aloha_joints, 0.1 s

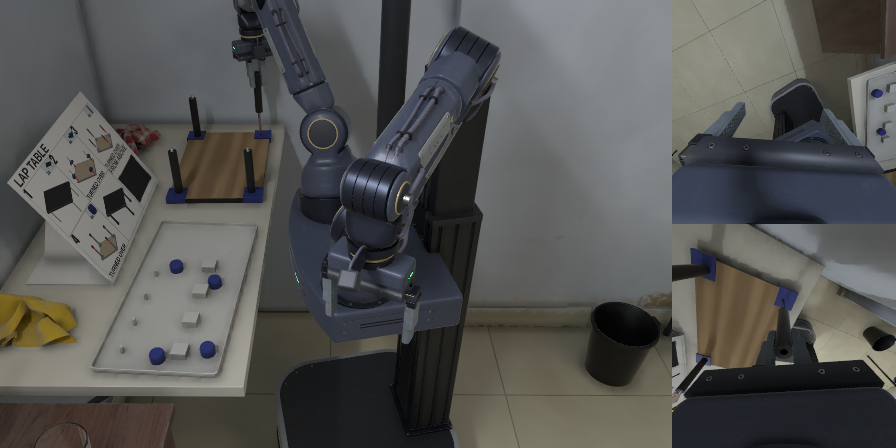R joints 18 19 -69 84 15 74 -12, 180 -613 189, -2 9 -100, -96 -28 -1, 20. L joints 34 -29 -17 113 -21 80 2, 123 448 268, 0 0 -100, 78 -62 0, 110. Torso joints 505. Base. Camera 303 1082 918, -16 -79 -59, -98 20 0
[0.602, -0.513, -0.296, 1.967, -0.365, 1.397, 0.031, 1.00, 0.319, 0.332, -1.200, 1.467, 0.268, 1.297, -0.209, 0.18, 0.505, 0.000, 0.000, 0.000]

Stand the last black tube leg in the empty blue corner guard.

[0.602, -0.513, -0.296, 1.968, -0.366, 1.396, 0.031, 1.00, 0.392, 0.409, -1.164, 1.528, 0.349, 1.194, -0.272, 0.01, 0.505, 0.000, 0.000, 0.000]
